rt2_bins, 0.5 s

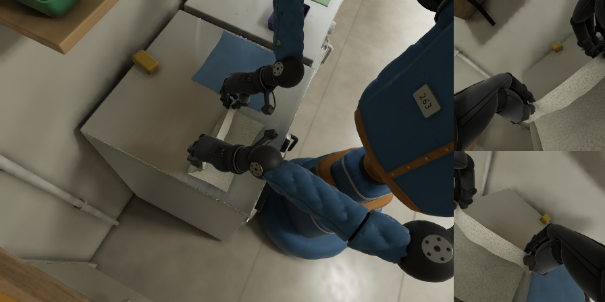R 474 -280 941, 0 0 -100, 71 -70 0, 0, tips 19 43 121, 25 60 125, 6 61 125, -13 53 120. L 602 -150 940, 15 -15 -98, -70 68 -21, 0, tips 17 -43 121, 25 -60 126, 6 -57 125, -13 -51 121. Camera 694 107 1618, -21 -34 -92, -94 32 9

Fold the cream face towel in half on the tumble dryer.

0 93 164 109 126 127 120 255 128 128 128 128 128 128 128 128 128 128 128 128 98 160 108 150 151 121 255 128 128 128 128 128 128 128 128 128 128 128 128
